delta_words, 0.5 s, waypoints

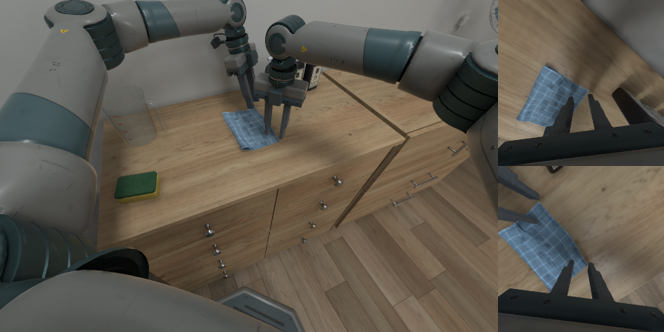R 79 423 483, 0 100 0, 92 0 -39, 35. L 14 414 632, 25 96 -12, 41 0 91, 35. Camera 455, 0 77 63, 100 0 0

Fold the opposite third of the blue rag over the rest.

R down 8 tipaway 0 L right 4 down 12 away 2 ccw 2 tipright 1 close 1
